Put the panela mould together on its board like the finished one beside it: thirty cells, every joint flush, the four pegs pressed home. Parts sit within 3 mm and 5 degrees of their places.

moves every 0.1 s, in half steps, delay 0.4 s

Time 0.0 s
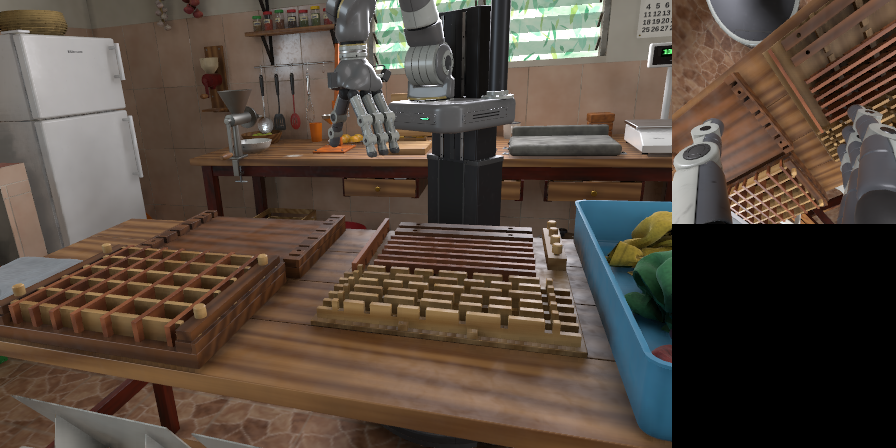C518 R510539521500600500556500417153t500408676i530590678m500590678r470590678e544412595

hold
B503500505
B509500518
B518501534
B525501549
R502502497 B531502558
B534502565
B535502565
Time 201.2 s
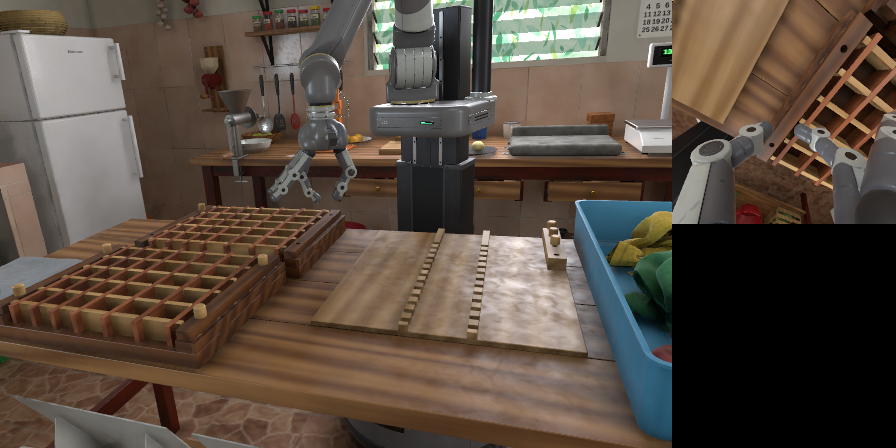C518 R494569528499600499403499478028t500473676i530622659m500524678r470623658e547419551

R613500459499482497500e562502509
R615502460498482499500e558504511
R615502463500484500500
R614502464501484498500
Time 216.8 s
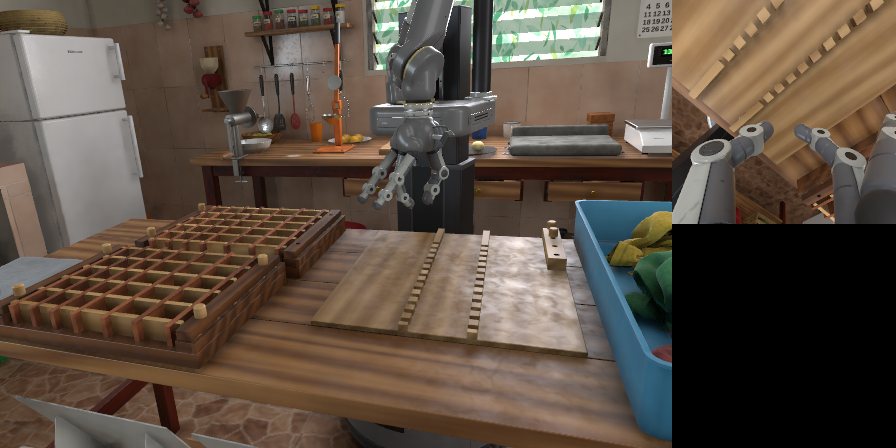C518 R546570509499600499412499452027t500474676i530623658m500524678r470624657e574418556

R621502486500482500500
R622502484500482500500
R622502484501482498500
R618506487499484497500
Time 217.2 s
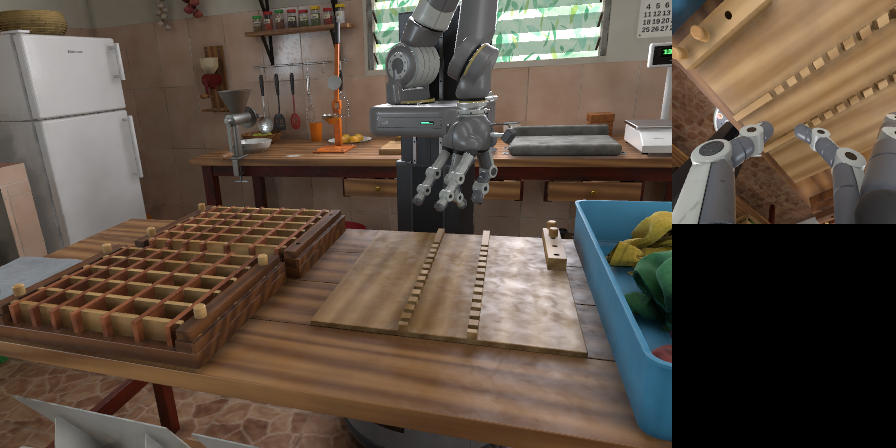C518 R573570506500600500419500441027t500474676i530623658m500524678r470624657e587420561

R603522488498486499500
R583536492498488499500
R546546493499492497500e532536481
R514544497e519528476
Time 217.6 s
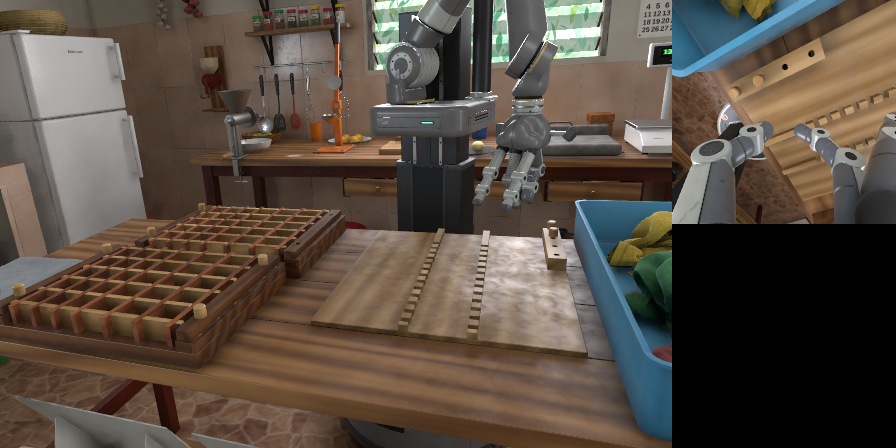C518 R600571503499600500428500431027t500474676i530623658m500524678r470624657e598424564

R497526501e504514483
Re497502493
hold
R500498500500500500500
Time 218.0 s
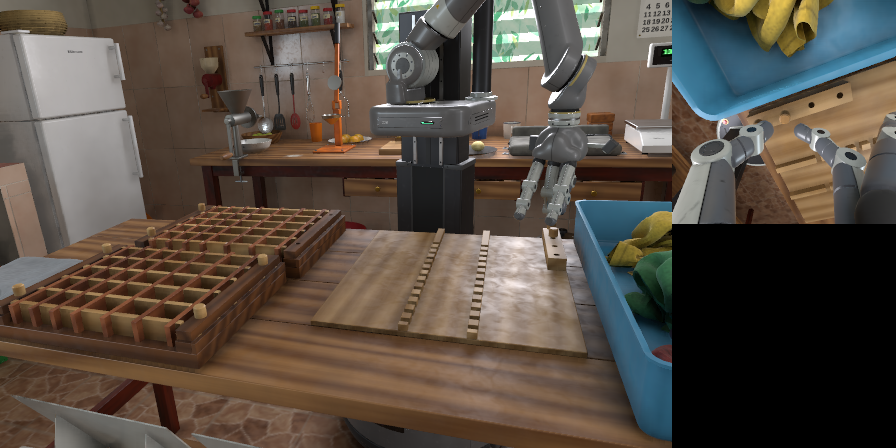C518 R615579501499600500433500425027t500474676i530623658m500524678r470624657e608431563

hold
hold
R497514501
R497528501
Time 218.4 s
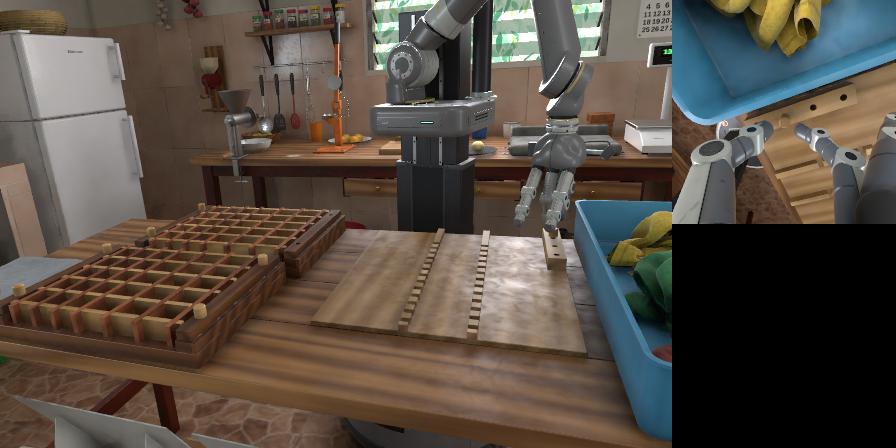C518 R615581501500600500433500425027t500474676i530623658m500524678r470624657e609433561

R500532500
R500528500
R499516502
hold
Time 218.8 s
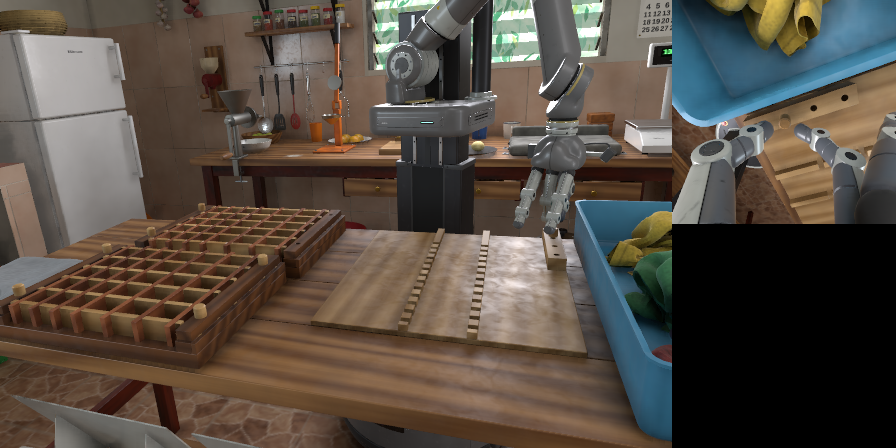C518 R614583501500600500433500425027t500474676i530623658m500524678r470624657e609434560

hold
R500500500
hold
Rt500505500m500495500
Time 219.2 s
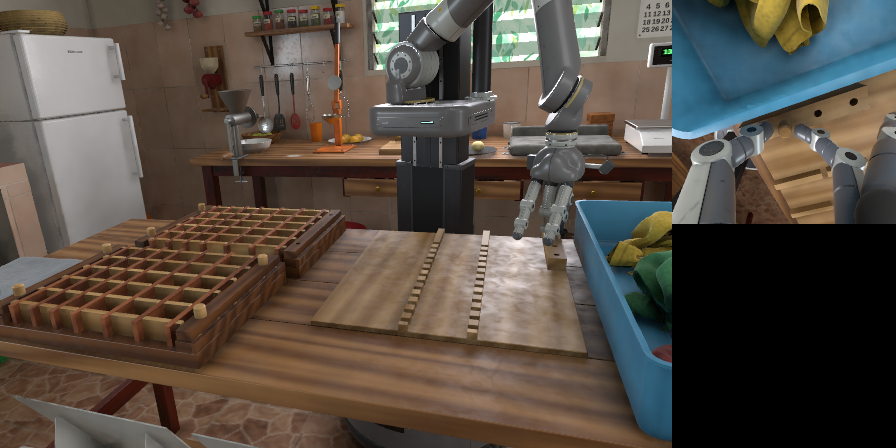C518 R614588501500600500433500425027t500474676i530623658m500524678r470624657e611437557

hold
Rt500505500
Rt500505500m500495500
Rt500505500m500495500
Rt500503499m500494498
Rt500511495i500498502m500481492r500495505
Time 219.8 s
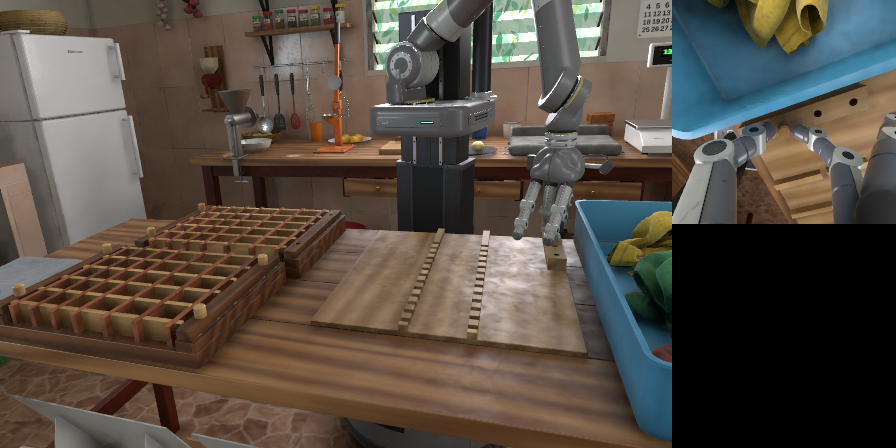C518 R614588501500600500433500425019t500478676i530623658m500520678r470624657e611437557

Rt500520491i500494505m500469484r500493506
Rt500522489i500491507m500466482r500493506
Rt500522490i500491507m500466482r500492506
R500490500i500494504r500492506
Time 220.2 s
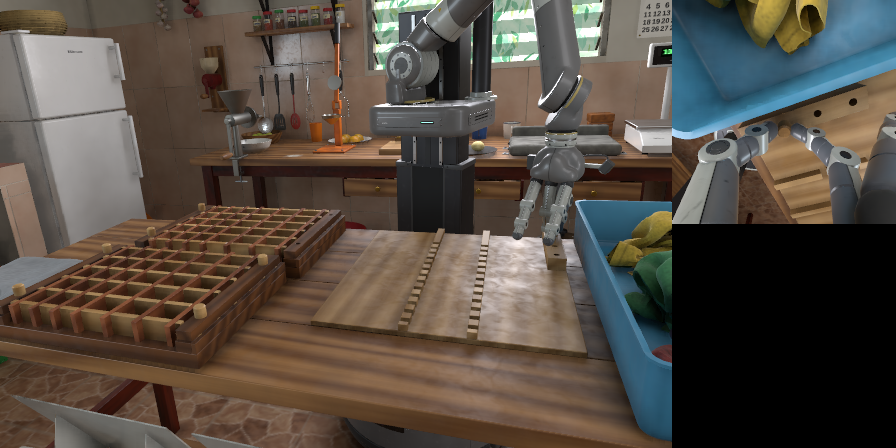C518 R614588501500600500433500425015t500480676i530623658m500518678r470624657e610437557

R500476500i500497502r500492506
R500462500r500492505
R499458502r500492505
R497446501
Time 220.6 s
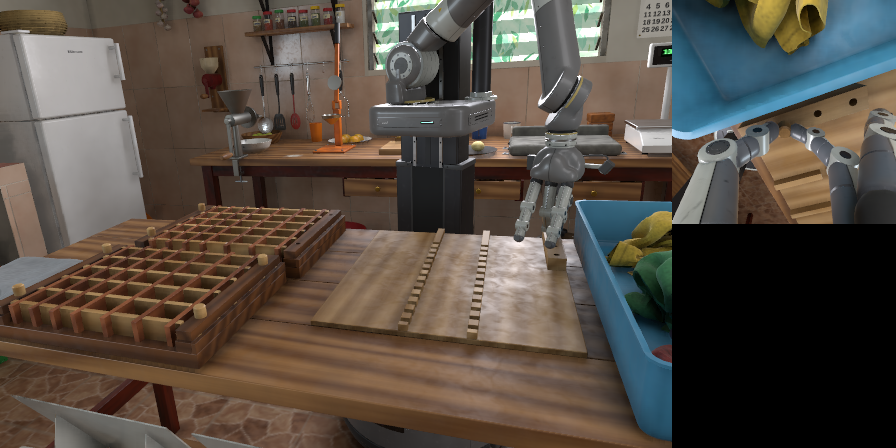C518 R614588501500600500433500425012t500482675i530610669m500517677r470615665e611437557

R494426501500498500500i500502498r500494503
R471428504500486500500
R428450506502466501500
R395474505502452501500r500496502
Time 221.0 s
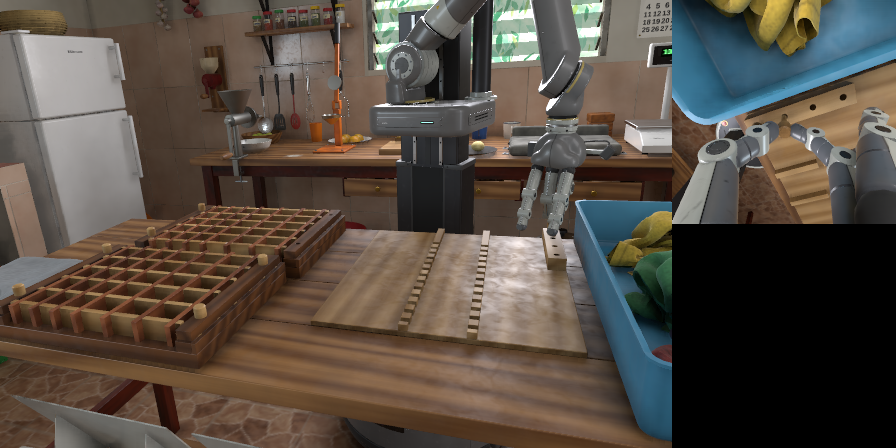C518 R614579501500600500433500425012t500482675i530606672m500517677r470605671e609433561

R380488505502446501500
R378494511502444501500r500496502
R381496515500444500500e429478490
R380496519500446500500
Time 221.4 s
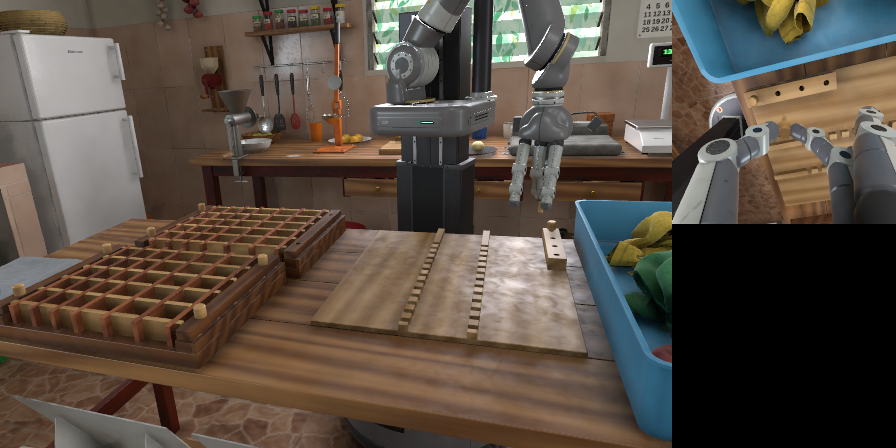C518 R604566502500600500447500415012t500482675i530602674m500517677r470600674e599423566

R379496524501446503500
R382498531501446503500
R385500537502446501500
R386500543502448501500
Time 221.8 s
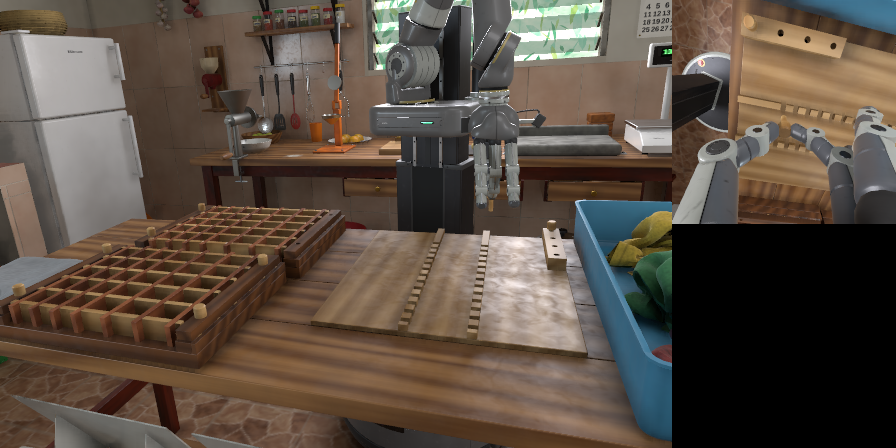C518 R577565504501600499488500401012t500482675i530602674m500517677r470596676e582417563

R388500550499450502500
R391500556499450502500
R395502561502450501500
R398504564502452501500
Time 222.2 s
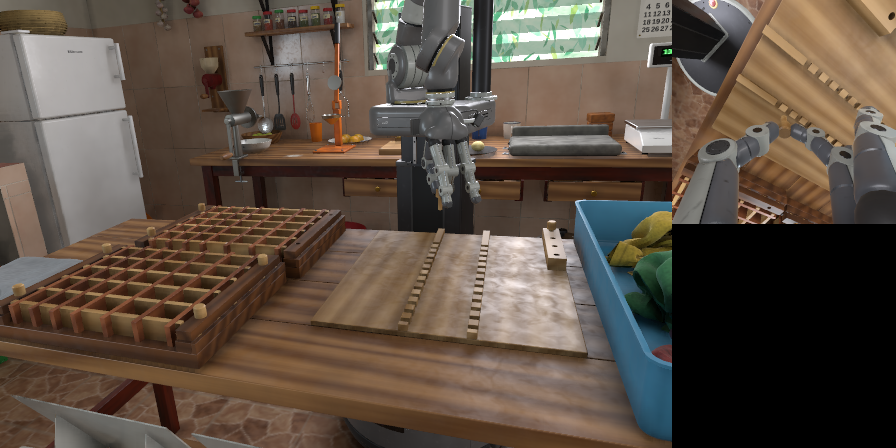C518 R551565512501600500529500404012t500482675i530602674m500517677r470596676e565413563

R399504569501454503500e453496519
R401504570501456503500e456498518
R405504568502456501500e453500519
R406506566502456501500e450502517
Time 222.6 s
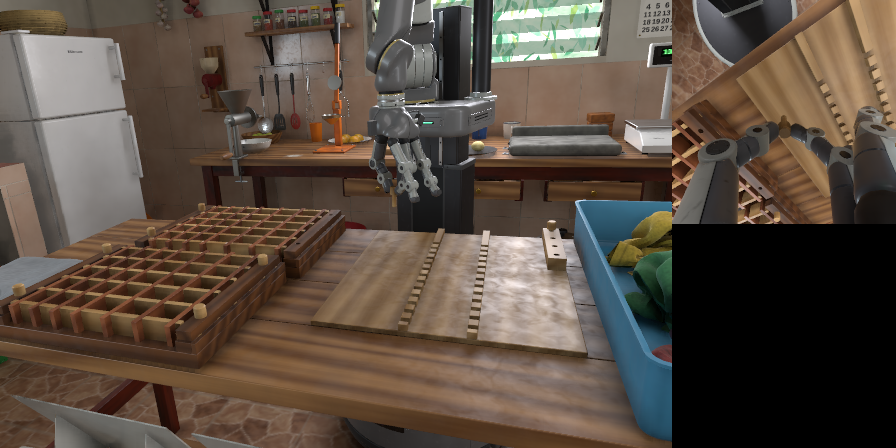C518 R527565524501600500563499422012t500482675i530602674m500517677r470596676e551410568

R409512566501458503500
R425522556501466503500
R456534533502478501500
R482534512
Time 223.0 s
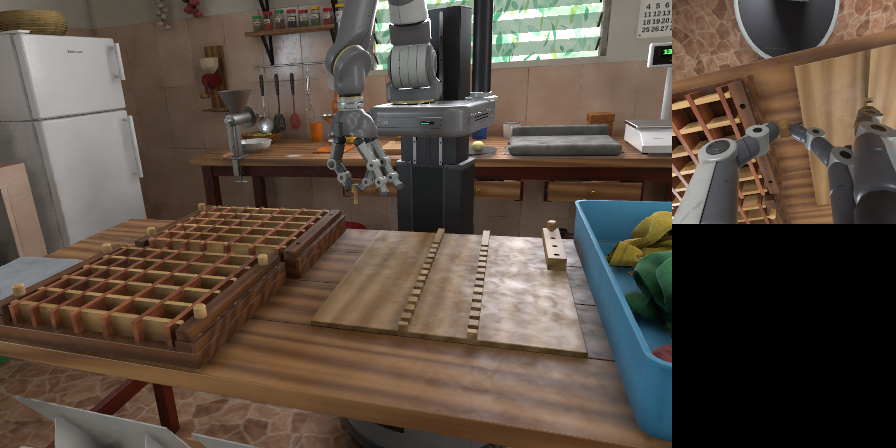C518 R506566539501600500586499448012t500482675i530602674m500517677r470596676e539410572

R496518502
R500504500
R500498500499500502500
R500500500
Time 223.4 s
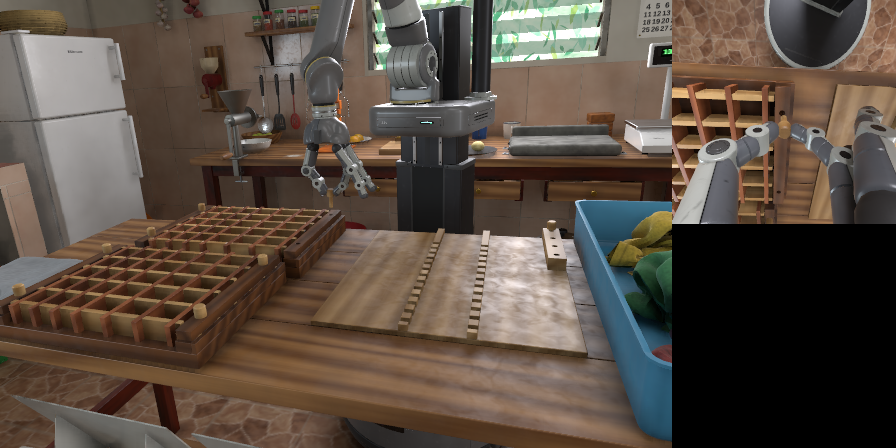C518 R492572549501600500595499468012t500482675i530602674m500517677r470596676e527412573

hold
hold
R498506499502500497500
R498514496502500494500
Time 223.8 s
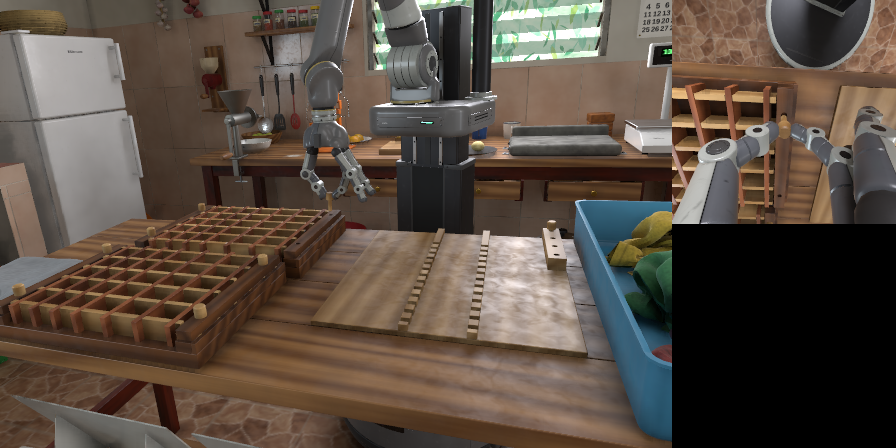C518 R492573549500600500595500468012t500482675i530602674m500517677r470596676e525413571

R499514497
R499512502
R499510502
R500508500
hold
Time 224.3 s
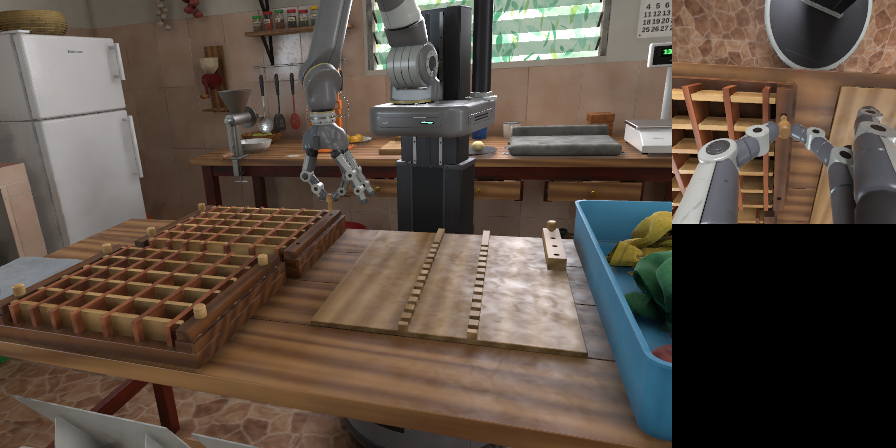C518 R492574549502600501595498468012t500482675i530602674m500517677r470596676e523415570

hold
R500500500
hold
hold
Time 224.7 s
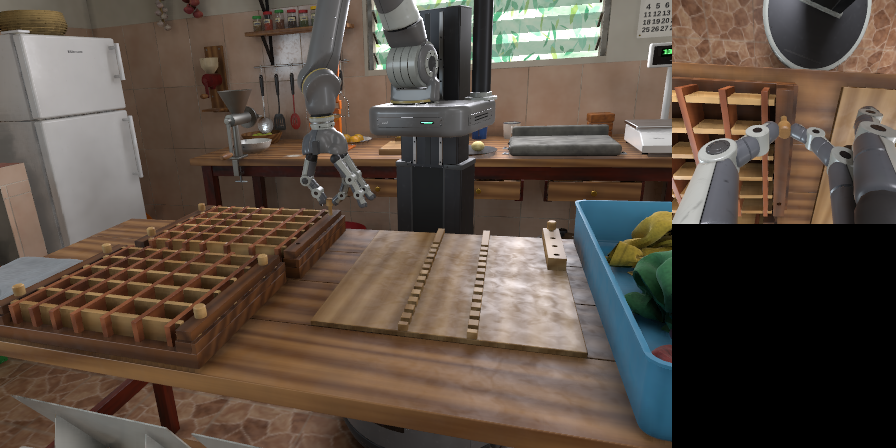C518 R492577549503600501595498468012t500482675i530602674m500517677r470596676e521416569

R500504500
R500510500
R500514500
R500516500
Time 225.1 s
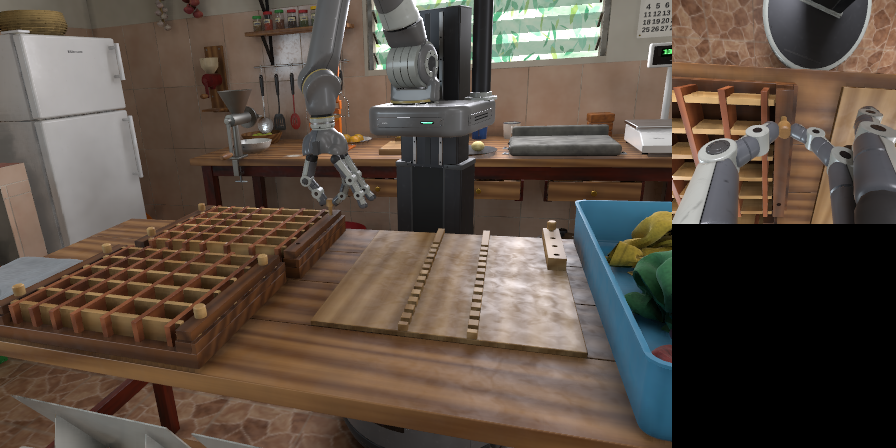C518 R492577549503600501595498468012t500482675i530602674m500517677r470596676e521416569

R500518500m500465481r500498500
R500520500
R500522500
R500524500
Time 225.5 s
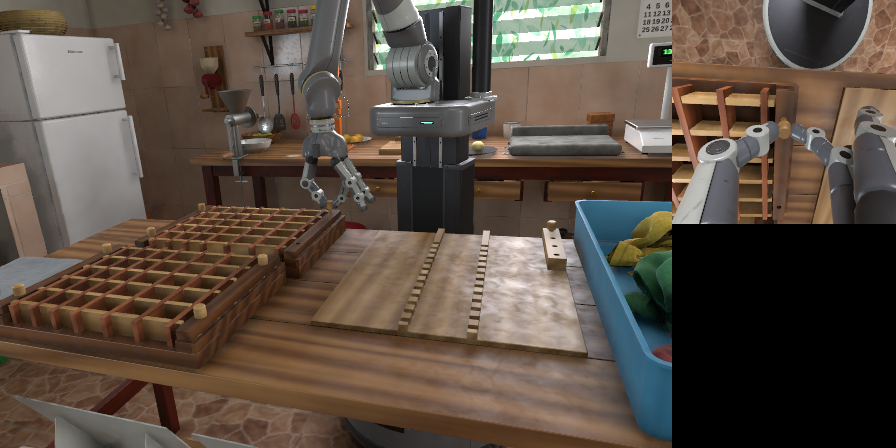C518 R492579549502600501595498468012t500482675i530602674m500517677r470596676e519417568

R500524500
R500520500
Rm500466483
hold
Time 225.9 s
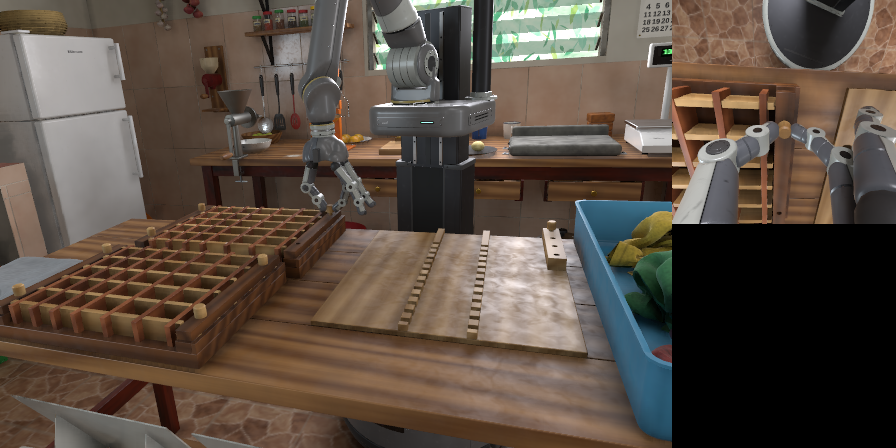C518 R492582549502600501595498468012t500482675i530602674m500517677r470594676e516419566

R501504498
R501496498
R501496498
hold
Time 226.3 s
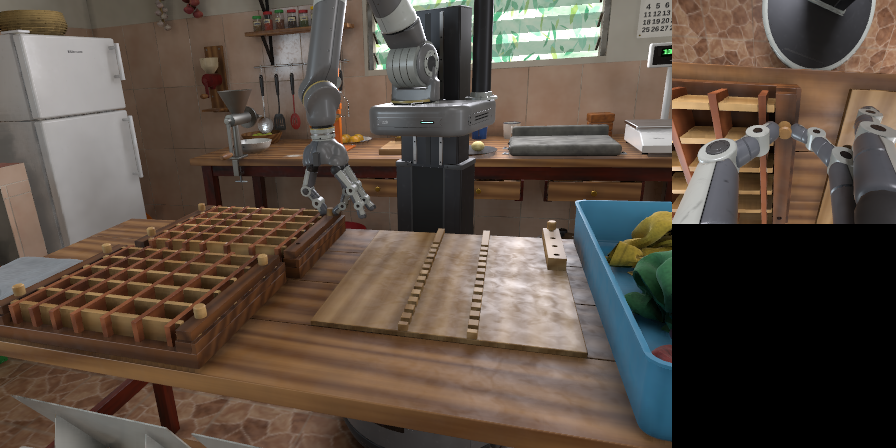C518 R492583549502600500595498468012t500483674i530602674m500517677r470594676e515420565

hold
Rt500511496i500503498m500482493
Rt500501500i500501500m500499500
Rt500499500m500501500
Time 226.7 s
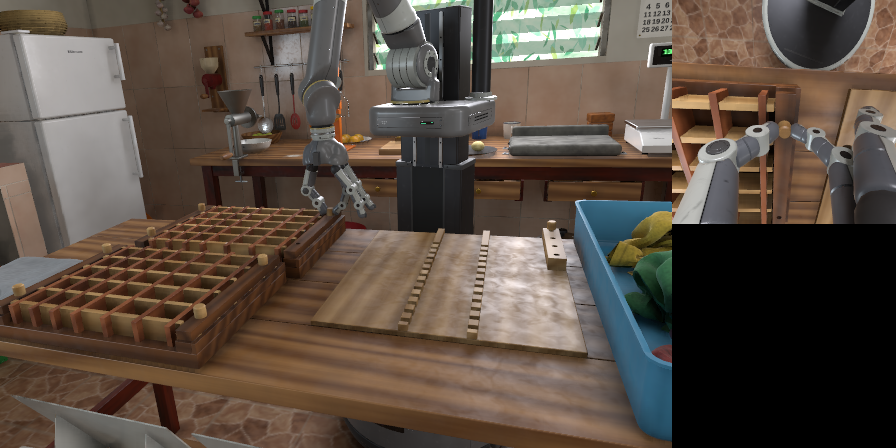C518 R492583549503600501595498468012t500482675i530602674m500517677r470594676e515420566

Rt500498500m500502500
Rt500497499m500503499
Rt500497499m500503499r500502499
Rt500496500i500504498m500503500r500506498
Rr500505498
R499490502t500497500
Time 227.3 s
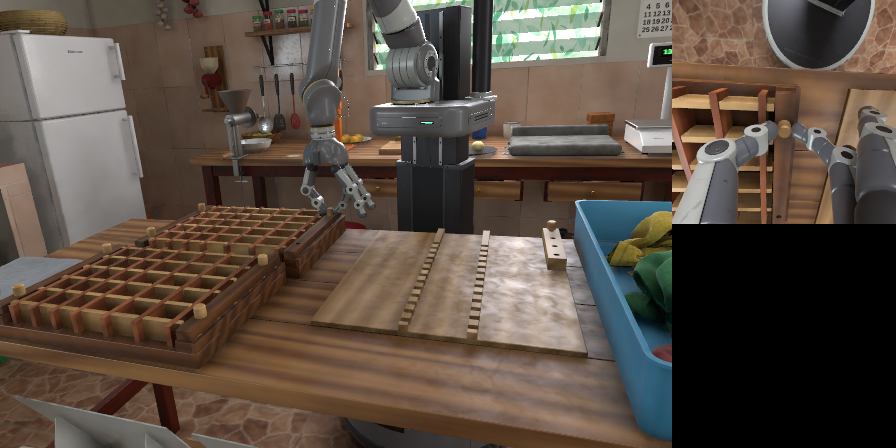C518 R492583549503600501595498468017t500480676i530602674m500519678r470594676e516420566

R499470502t500497500
R508452496500502500500t500498500i500508495r500509495e549472517
R523444484500510500500t500499501i500507495m500501500r500516491e565468518
R548454465500520500500i500513490r500516490
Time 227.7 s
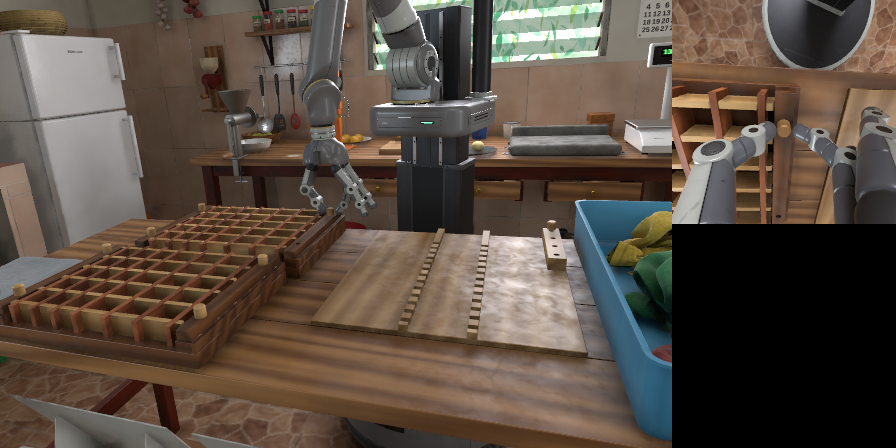C518 R492583549503600501595498468022t500477675i530605672m500522677r470599674e516420566

R577478448502530501500i500510493r500515489
R593494438503538499500i500517487r500511492
R598496431500540500500r500508494
R598496431498540499500i500508493
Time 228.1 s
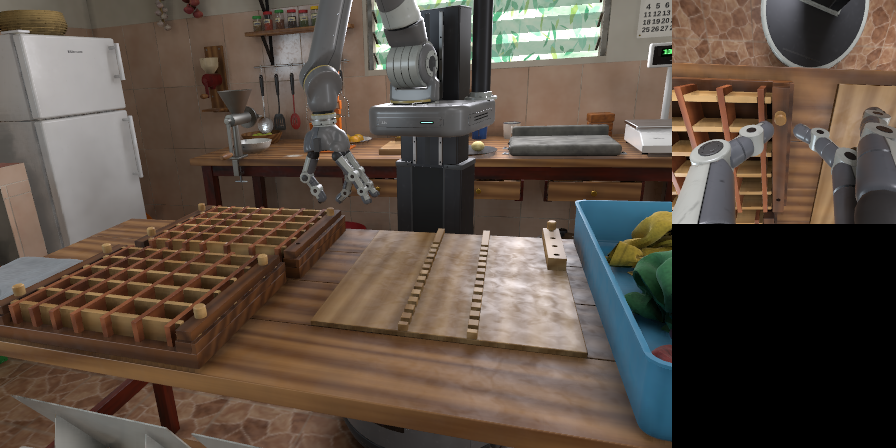C518 R494573547502600500594498465025t500475675i530607671m500523678r470607670e525414570

R596496435498540499500i500505496
R597496433500540500500i500504496r500501499
R600496435500542500500i500503497e570508480
R604496443498544499500t500499500e572510484
